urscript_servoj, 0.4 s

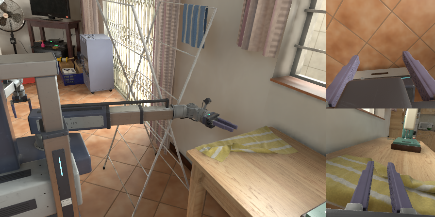R joints 104 131 131 88 61 92, -336 -879 821, -96 -27 3, -27 96 -1, 24. L joints -19 120 120 0 -90 19, 654 -42 577, 0 0 -100, 0 -100 0, 80. Torso joints 325. Camera -990 -148 1343, 78 -45 -43, -47 -88 5
servoj([1.8099, 0.131, 0.131, 1.5363, 1.0599, 1.6030]) # right
rq_move(178) # right
servoj([-0.3361, 0.120, 0.120, 0.0007, -1.5705, 0.3354]) # left
rq_move(0) # left
set_torso([0.325])

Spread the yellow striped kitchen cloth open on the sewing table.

servoj([1.8350, 0.157, 0.157, 1.6291, 0.8302, 1.5302]) # right
